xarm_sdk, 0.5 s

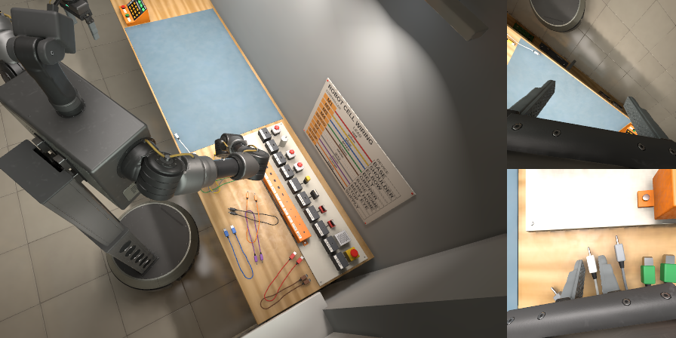R 527 -211 16, 42 -13 -90, -28 -96 0, 23. L 368 436 512, 0 0 -100, 0 100 0, 110. Base. Camera -103 -584 1360, 42 18 -89, 59 -80 11
right.set_servo_cartesian([526.6, -210.7, 16.4, 179.9, -26.0, -16.4])
right.set_gripper_position(177)
left.set_servo_cartesian([367.9, 435.9, 512.1, -180.0, 0.0, -179.9])
left.set_gripper_position(850)
base.move(0.0, 0.0, 0.0)

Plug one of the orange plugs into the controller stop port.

right.set_servo_cartesian([526.8, -210.6, 15.9, 179.9, -26.0, -16.3])
right.set_gripper_position(0)
left.set_servo_cartesian([367.6, 435.9, 511.9, -180.0, 0.0, -179.9])
base.move(0.1, 0.0, 0.0)
